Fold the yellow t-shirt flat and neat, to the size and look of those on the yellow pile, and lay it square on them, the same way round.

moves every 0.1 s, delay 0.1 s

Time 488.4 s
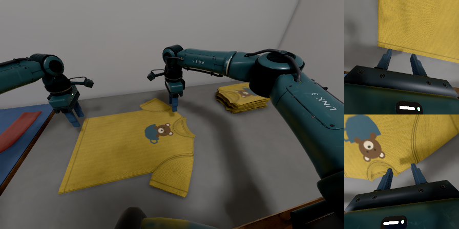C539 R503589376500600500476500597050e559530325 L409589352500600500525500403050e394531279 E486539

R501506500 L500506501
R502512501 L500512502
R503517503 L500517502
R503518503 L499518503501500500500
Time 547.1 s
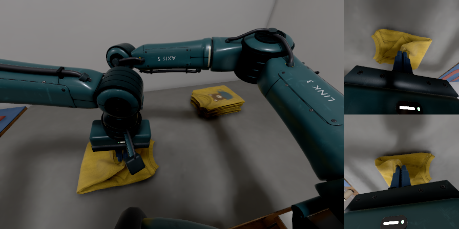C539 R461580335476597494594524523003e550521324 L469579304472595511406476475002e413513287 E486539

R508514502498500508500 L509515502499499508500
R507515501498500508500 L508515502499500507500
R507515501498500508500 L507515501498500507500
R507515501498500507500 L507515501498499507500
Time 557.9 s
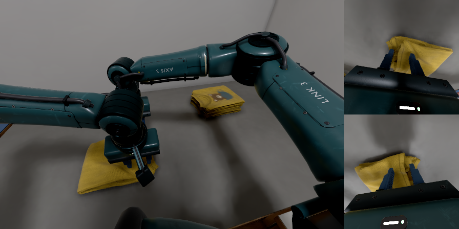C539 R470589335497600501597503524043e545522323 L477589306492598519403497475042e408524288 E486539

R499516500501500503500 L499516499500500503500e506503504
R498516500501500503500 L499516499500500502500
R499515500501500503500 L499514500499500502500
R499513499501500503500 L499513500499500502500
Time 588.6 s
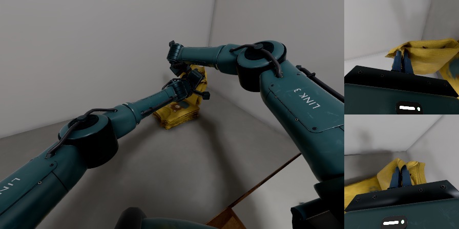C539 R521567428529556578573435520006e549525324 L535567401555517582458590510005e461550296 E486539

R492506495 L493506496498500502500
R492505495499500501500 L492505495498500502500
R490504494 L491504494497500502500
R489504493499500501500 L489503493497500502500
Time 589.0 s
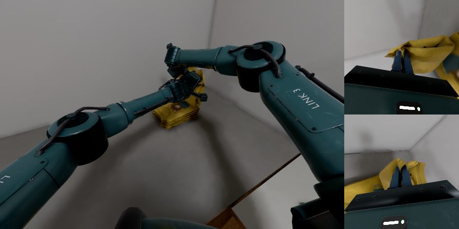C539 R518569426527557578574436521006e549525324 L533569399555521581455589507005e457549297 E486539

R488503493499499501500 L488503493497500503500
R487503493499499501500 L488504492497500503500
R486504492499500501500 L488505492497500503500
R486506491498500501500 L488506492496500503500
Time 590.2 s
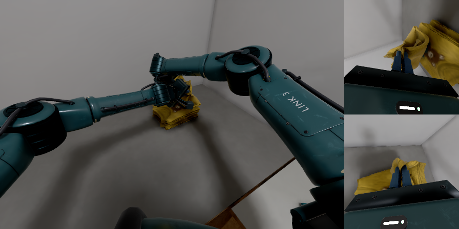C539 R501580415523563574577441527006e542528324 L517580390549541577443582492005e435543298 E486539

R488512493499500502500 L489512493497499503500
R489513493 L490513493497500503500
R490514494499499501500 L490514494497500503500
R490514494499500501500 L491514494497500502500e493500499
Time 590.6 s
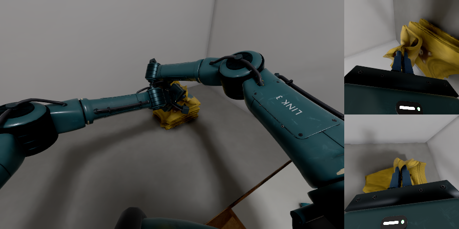C539 R497584413521564574578443527006e540530324 L513584387547546576440579489005e432544297 E486539

R491513494499500501500 L491514494497499502500e494499499
R491513495499500501500 L492513495497499502500
R492513496499499501500 L493512495498500502500
R493513496 L494513496498500502500
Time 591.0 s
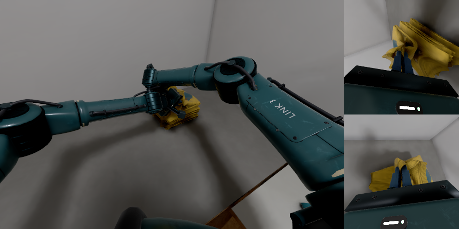C539 R493590411520566572578445528006e537532324 L509590385545550574438577485005e430544297 E486539

R493512496499500501500 L494513496498500502500
R494512496 L495513496498500502500
R495512497 L495512496498499502500
R495511497 L496511497
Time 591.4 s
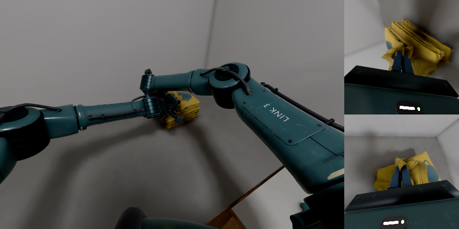C539 R490595409519567572579446529006e535536323 L506596383543553573436575483005e428546296 E486539

R495511497 L496510498499500501500
R496510498499499501500 L496509498499500501500
R498508499 L497508498
R499506499 L499505499
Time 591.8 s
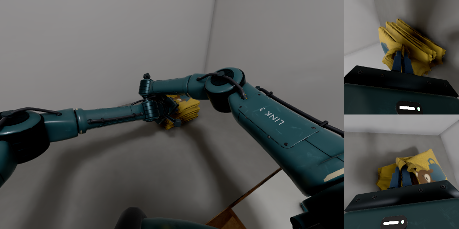C539 R489599408518567572579446530006e534538323 L505599382542554573435574482005e427548296 E486539

L499503500499500500500
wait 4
L500501501
hold
L500501501
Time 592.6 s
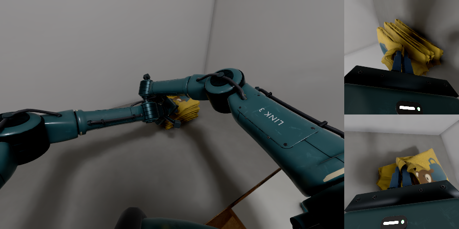C539 R489599408518567572579446530006e533539323 L504600382542555572435574482005e427548296 E486539

hold
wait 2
R501502500499500500506 L501499501500500500514
R502500501499500500514 L502497501500500500515e502493501
R504498502 L503496501e504491502
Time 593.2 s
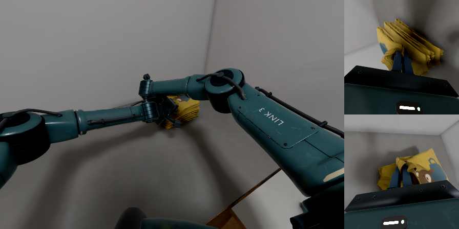C539 R489599408519568571579446531017e534539323 L505600382542554572435574482013e427547296 E486539

R505496502500501501506 L502496501499500501508e504495502
R504497502 L503496501e502497500
R502497501500500500500 L502497500500500500500e502498501
R498497497 L498497497
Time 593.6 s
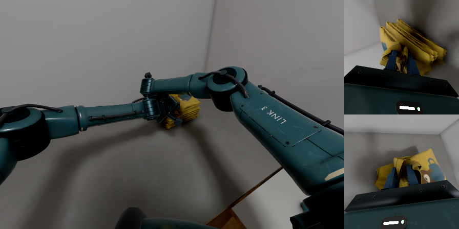C539 R490598408519568571579447530026e535538323 L506598383542555572435574481026e428546296 E486539

R494496494 L493497494
R490495492 L490495492
R489495491 L490494490
R489494489 L490493490
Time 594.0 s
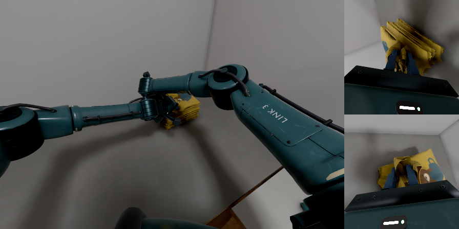C539 R487596406519568571579447530026e534536323 L503596380542555572435574482026e423545295 E486539

R489492489 L489493490
R489491489 L489492489
R489490489 L489490489
R489489489 L490488489e486488495
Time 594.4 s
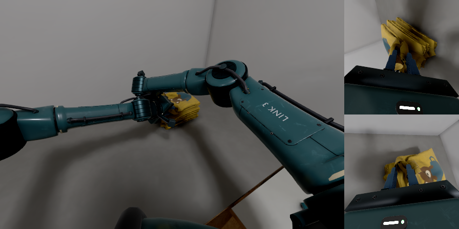C539 R483593402519568571579447530026e533534322 L499593376542555572435574482026e418544293 E486539

R490488489 L490488489
R491487489 L490488489
R492487489 L491487490
R492487490 L493487490
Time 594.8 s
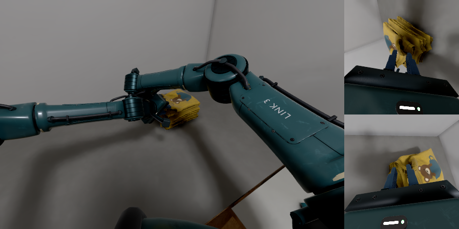C539 R479588396519568571579447530026e531529321 L494588371542555572435574482026e410539290 E486539

R494487491 L494487490
R495488491 L495487491
R496487492 L495488492
R496489493 L496489493
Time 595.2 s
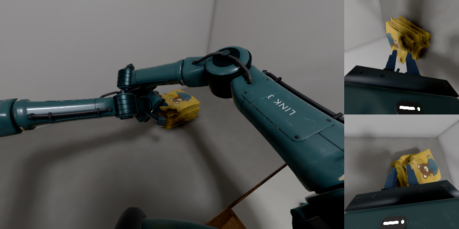C539 R476582392519568571579447530026e531525321 L491582367542555572435574482026e406535288 E486539

R497490494 L497491494
R498494496 L498495496
hold
hold
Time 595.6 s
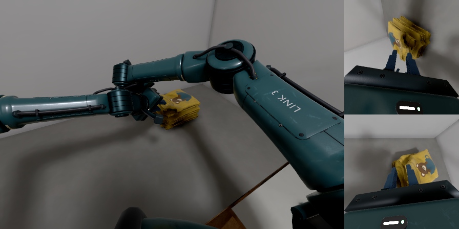C539 R475579390519568571579447530026e531524320 L490579364542555572435574481026e404534287 E486539

hold
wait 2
R499501500
hold
hold
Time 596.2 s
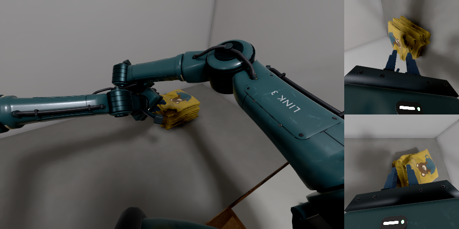C539 R475579390519568571579447530026e531524320 L490579364542555572435574481026e404534287 E486539

hold
R503498503500499502504 L499500503500500500508
R506496507499498504500 L497501506500501499500e499497499
R509495511498498505500e514494503 L496501509e500498500
R509495511498498505500 L495502509500501498500
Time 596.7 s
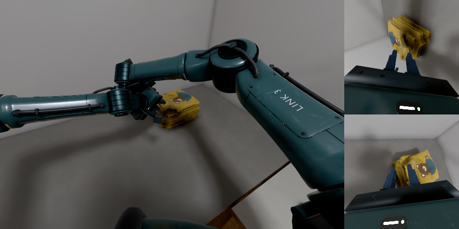C539 R476578392516569571580449531030e533523321 L490579366543555572436574482026e404533287 E486539

R511495513498498506500 L495502510
R512496513497497507500 L495503510500501498500
R513496515497497507500 L496503511500501498500
R514496515498497507500 L495504511500501498500e502498501
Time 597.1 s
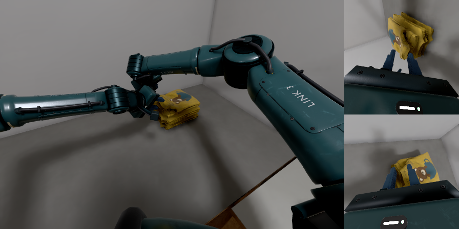C539 R481576398506573568583459537030e543522323 L487580370546553571437576483034e404534287 E486539

R515497516498497507500 L495505510499501498500
R516498516497497507500 L496504510499501498500
R516498516497497507500 L497505510500501498500
R517500516498497507500 L497505510500501498500
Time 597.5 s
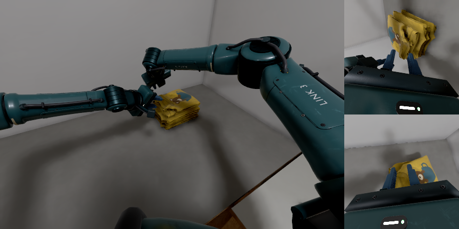C539 R488575404496575566585469542030e551524324 L485582375548553570440578483034e406534288 E486539

R518501516498498507500 L497506509500501498500
R518502516498498507500 L497505509500501498500
R517502515498498507500 L498506508500501498500
R517503515498498506500 L499505508
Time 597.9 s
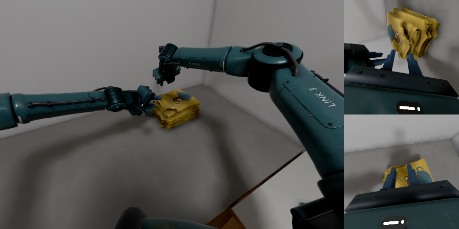C539 R495576411485576563587479545030e558527325 L484584379551551569442580484034e408534289 E486539

R517504515498497505500 L500506506499501499500
R517505514498497505500 L500506506499501498500
R516506513498498505500 L502506506
R515506512498499505500 L504506506
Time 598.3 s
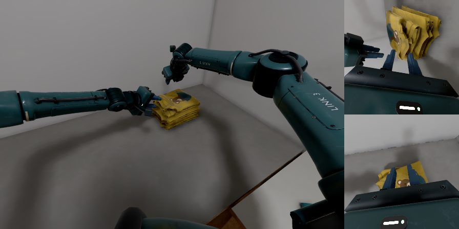C539 R502577416478577560586486549030e561530325 L484586381553551568443581484034e410533290 E486539

R514506511499499504500 L504506506500500499500
R514506510499499503500 L505506506
R512506509499499503500 L505505505
R509505507499499503500 L504504504e508502504
